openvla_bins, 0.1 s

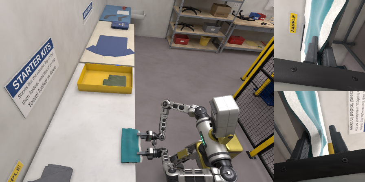R 9 391 1321, -100 -6 -7, 9 -72 -69, 40. L 9 509 1218, -100 7 5, 9 71 69, 9. Base. Camera 2010, 11 -72 -68

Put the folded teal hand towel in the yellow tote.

128 128 128 128 128 128 93 128 128 128 128 128 128 10 128 128 128
